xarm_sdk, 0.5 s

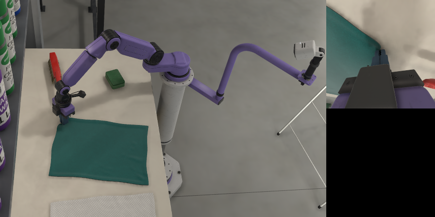R 531 -215 15, 1 0 -100, -15 -99 0, 5. Camera 1342 688 1597, -57 -30 -77, -60 79 13
arm.set_servo_cartesian([530.8, -215.1, 15.4, -179.8, -0.5, -8.4])
arm.set_gripper_position(49)

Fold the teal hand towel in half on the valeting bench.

arm.set_servo_cartesian([530.1, -215.5, 12.3, -180.0, -0.4, -8.1])
arm.set_gripper_position(0)
